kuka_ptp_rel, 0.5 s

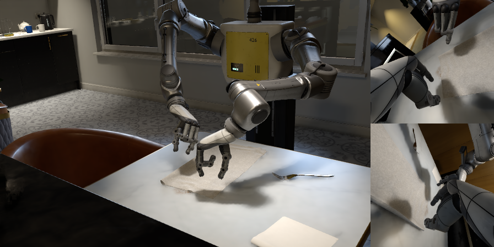R joints 116 13 -138 67 -112 -12 -143, 740 115 90, 53 5 -85, 9 99 11, 23, tips 14 24 134, 17 78 135, 7 47 80, -11 43 72. L joints 66 47 -51 61 99 -62 -50, 811 281 76, 13 0 -99, -40 91 -5, 24, tips 14 -23 134, 16 -80 136, 7 -47 80, -11 -44 71. Torso joints 602. Camera 1631 878 588, -72 -61 -33, -62 78 -6

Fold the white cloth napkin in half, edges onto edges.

R: PTP_REL {A1 -10.70, A2 -10.92, A3 -5.34, A4 -27.73, A5 -27.32, A6 -12.50, A7 23.83}
R: GRIP(22.8)
L: PTP_REL {A1 3.81, A2 -8.78, A3 1.36, A4 -16.31, A5 3.27, A6 -9.11, A7 -23.16}
L: GRIP(24.3)
